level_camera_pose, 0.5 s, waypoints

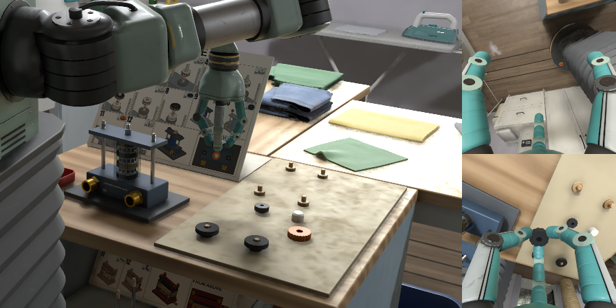R 4 429 1318, 0 100 0, 84 0 -54, 23, tips 0 -20 146, 18 10 146, -16 9 146. L -611 253 1231, 0 100 0, 99 0 -15, 142, tips 0 82 147, 71 -41 147, -71 -41 147. Base. Camera 1429, 2 33 95, 100 -7 0
R501607579500600500584500446023t500500500i500500500m500500500 L347563558500600500599500485142t500500500i500500500m500500500 B500500500

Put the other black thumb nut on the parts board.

R507629578501600500551499414008t501518490i479484486m517490491 B500501500
